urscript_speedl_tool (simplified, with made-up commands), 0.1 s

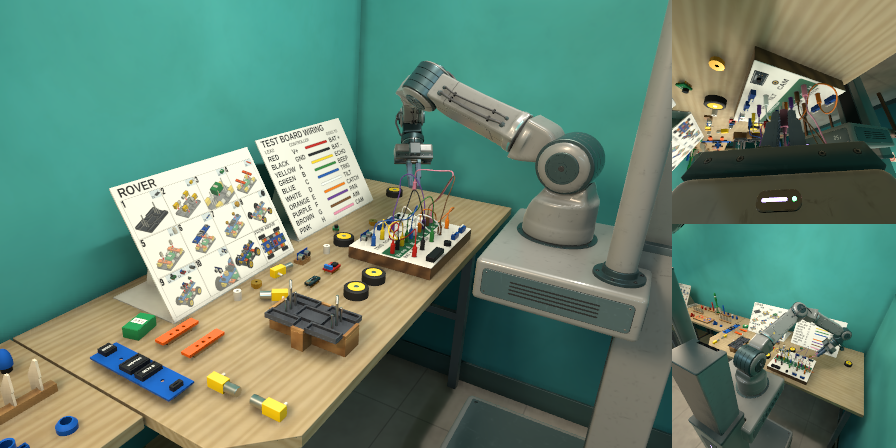R 242 476 1491, 1 75 -66, 100 -1 0, 11. Base. Camera 609, 1 38 93, 100 -2 0

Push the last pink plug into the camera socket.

speedl(in_tool([0.018, -0.033, 0.151, -0.02, -0.02, 0.02]), a=5)
rq_move(254)
set_base([0.000, 0.000, 0.00])
